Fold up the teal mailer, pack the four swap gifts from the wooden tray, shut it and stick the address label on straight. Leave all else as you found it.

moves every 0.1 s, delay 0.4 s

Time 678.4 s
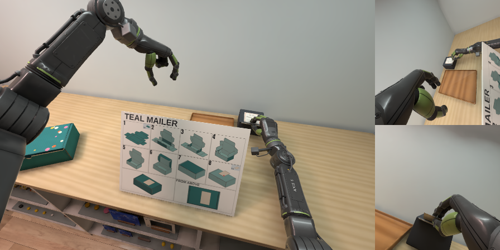C542 R574630397480551584515417554000t516543622i523554624m506554624r490543556l478542551e569626270 L478564377507600504414508450051t515486624i523421625m506421625r490460566l478461560e416550308 E500541

R501488502
R500488502
R500487502
R500486502
R501486502
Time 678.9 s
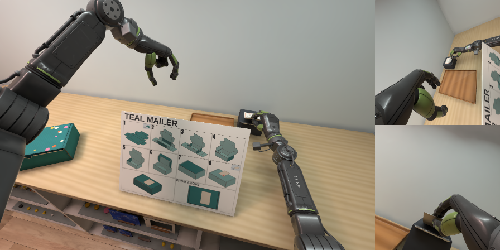C542 R575624399480551584515417554000t516542622i523554624m506553624r490543556l478542551e574625271 L478564377507600504414508450051t515486624i523421625m506421625r490460566l478461560e416550308 E500541

R500491500
R499495499
hold
Rt500508497i499494498m499497499
hold
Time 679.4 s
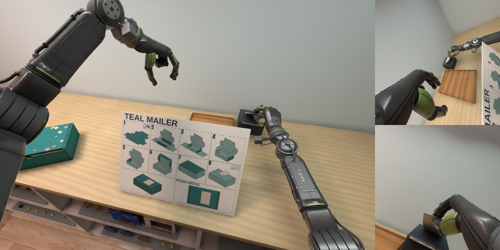C542 R576618401480551584515417554000t516543623i523554625m506554624r490543556l478542551e583620272 L478564377507600504414508450051t515486624i523421625m506421625r490460566l478461560e416550308 E500541

hold
hold
R499498498
hold
hold
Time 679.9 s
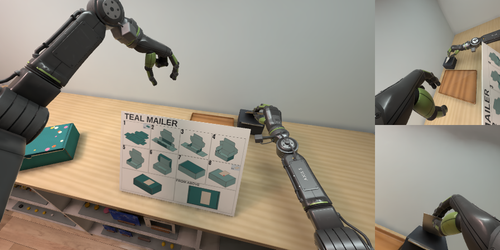C542 R576618401480551584515417554000t516543622i523554625m506554624r490543556l478542551e585619272 L478564377507600504414508450051t515486624i523421625m506421625r490460566l478461560e416550308 E500541

R498492500e511491504
R499489502e523481506
R502488502t501509497i499493498m500495499e523480507
R502488502t501508497i500494497m500496498
R501484502m500496498
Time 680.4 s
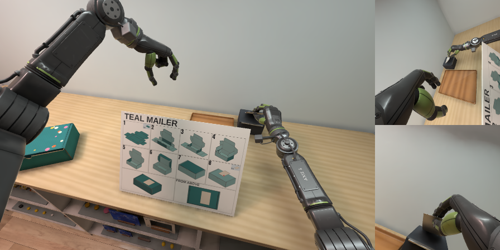C542 R575618401480551584515417554000t516543622i523554625m506554624r490543556l478542551e585619272 L478564377507600504414508450051t515486624i523421625m506421625r490460566l478461560e416550308 E500541

R500483501t500509496i499494497m500496498
R499483500
R499483499
R500483499
R501484498
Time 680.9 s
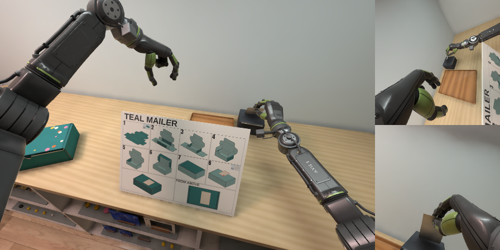C542 R576613403480551584515417554000t516542623i523553624m506554625r490543556l478542551e597609275 L478564377507600504414508450051t515486624i523421625m506421625r490460566l478461560e416550308 E500541

R500484497
R500484497
R500490498
hold
hold
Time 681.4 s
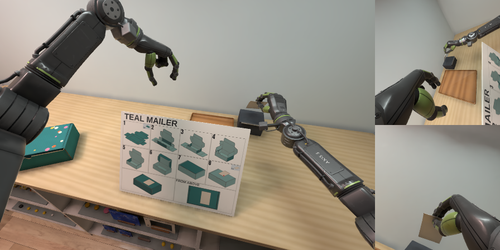C542 R577604403480551584515417554000t516543622i523553624m506554625r490543556l478542551e604600276 L478564377507600504414508450051t515486624i523421625m506421625r490460566l478461560e416550308 E500541

hold
hold
R501487496
R503477493
R504474490t500510497i499493498m500495498e516476498
